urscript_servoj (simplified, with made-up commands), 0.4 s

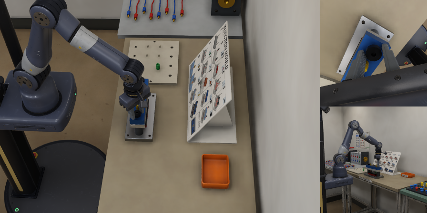R joints 15 29 92 0 58 -152, 470 -108 141, 0 0 -100, -68 -73 0, 34. Torso joints 539. Base. Camera 698 -1220 1523, -8 64 -77, 100 8 -4
servoj([0.2559, 0.5123, 1.6078, -0.0037, 1.0190, -2.6502])
rq_move(176)
set_torso([0.539])
set_base([0.000, 0.000, 0.0000])

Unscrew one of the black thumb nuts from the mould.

servoj([0.2525, 0.5146, 1.6041, -0.0046, 1.0240, -1.7542])
set_base([0.000, 0.000, -0.0001])
